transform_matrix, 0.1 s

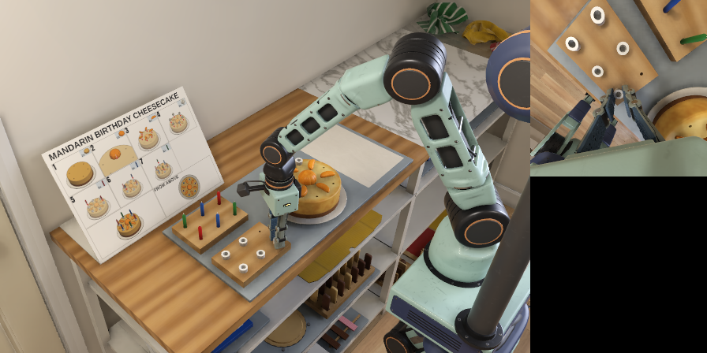R 411 164 55, 0 0 -100, 90 -43 0, 18. Base. Camera -165 855 1016, 51 -57 -65, -74 -67 1
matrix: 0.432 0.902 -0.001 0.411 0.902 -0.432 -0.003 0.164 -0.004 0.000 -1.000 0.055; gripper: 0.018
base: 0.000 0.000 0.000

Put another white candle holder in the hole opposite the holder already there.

matrix: 0.432 0.902 -0.001 0.412 0.902 -0.432 -0.004 0.164 -0.004 0.001 -1.000 0.063; gripper: 0.009
